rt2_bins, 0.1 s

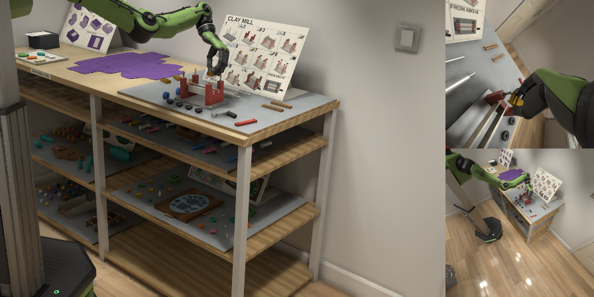R 376 -628 142, -34 11 -93, -32 -95 0, 17, tips 15 31 124, 21 63 125, 4 63 126, -12 59 121. Base. Camera -1531 -1154 652, 90 23 -38, 26 -97 3

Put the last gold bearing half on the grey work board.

0 139 140 130 135 128 150 249 128 128 128 128 128 128 128 128 128 128 128 128 128 128 128
